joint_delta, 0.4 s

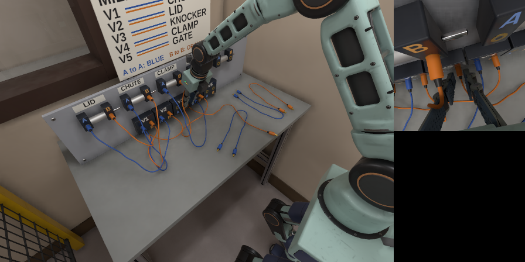R joints 13 36 4 95 -5 26 4, 661 -107 890, 39 -6 -92, -18 -98 -1, 21. Torso joints 303. Camera 179 384 1420, 46 -51 -72, -77 -64 -4

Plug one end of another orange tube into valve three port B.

R531494514506505501470486
